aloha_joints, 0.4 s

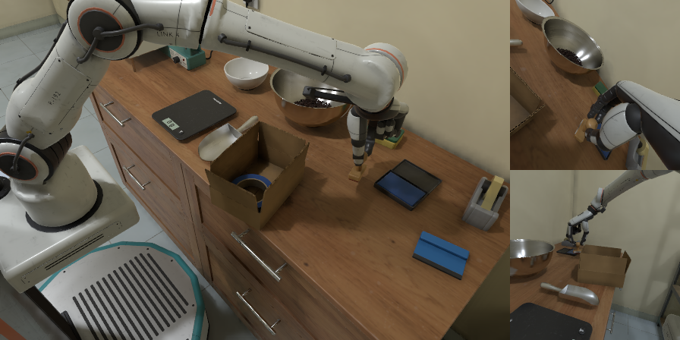R joints 44 36 72 16 68 -104, 634 -406 113, 0 -12 -99, 91 40 -5, 21, tips 22 45 176, 34 87 178, 9 87 178, -14 60 80, -31 59 72. Torso joints 417. Camera 35 -706 681, 47 53 -71, 75 -67 0
[0.772, 0.627, 1.256, 0.287, 1.190, -1.818, 0.15, 0.022, 0.045, 0.176, 0.034, 0.087, 0.178, 0.009, 0.087, 0.178, -0.014, 0.060, 0.080, -0.031, 0.059, 0.072, 0.417]

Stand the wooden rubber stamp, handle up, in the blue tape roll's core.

[0.793, 0.421, 1.367, 0.219, 1.306, -1.811, 0.04, 0.023, 0.059, 0.172, 0.033, 0.079, 0.175, 0.009, 0.080, 0.175, -0.015, 0.061, 0.079, -0.030, 0.059, 0.072, 0.417]
